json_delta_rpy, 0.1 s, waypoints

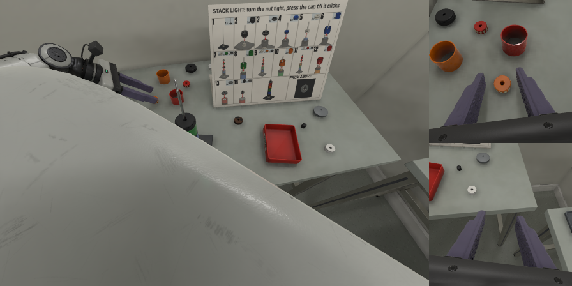R 450 -292 167, 60 38 -70, 53 -85 0, 50. L 366 497 36, 60 -37 -71, -51 -86 1, 52. Base. Head 35 60. Camera 125 38 474, 41 29 -87, 57 -82 0

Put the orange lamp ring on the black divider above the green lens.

{"right": {"position": {"x": 0.0, "y": -0.1, "z": 0.3}}, "left": {"position": {"x": 2.3, "y": -1.6, "z": -15.7}, "rotation": {"roll": 0.1, "pitch": 0.0, "yaw": 0.4}, "grip": 0.43}, "base": {"forward": -0.1, "left": 0.0, "turn_left": 0.0}, "head": {"pan": -0.5, "tilt": -0.1}}
